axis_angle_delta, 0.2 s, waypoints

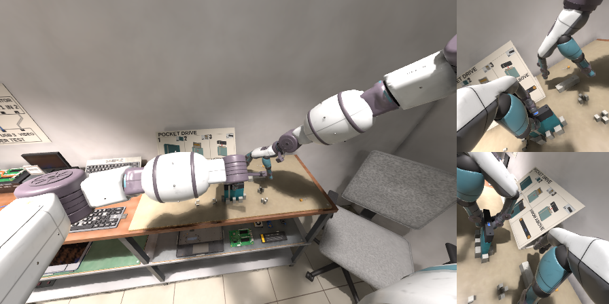R 661 -322 115, 0 0 -100, 80 60 0, 119, tips 21 -14 152, 30 130 154, 6 130 154. L 594 -170 129, 4 -3 -100, -99 12 -5, 9, tips 22 -42 153, 30 -71 155, 6 -72 154. Camera 145 -22 675, 77 -21 -61, -26 -97 0

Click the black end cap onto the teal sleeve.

right position: 0.0 0.0 0.0; thumb: 0.0 0.0 0.0; index: 0.0 0.0 0.0; middle: 0.0 0.0 0.0
left position: 0.0 0.0 -0.7; rotation: 0.98 0.19 0.03 0.1; gripper: 0.0; thumb: 0.8 -3.8 -1.6; index: -0.1 2.8 -1.3; middle: 0.0 1.1 -0.5
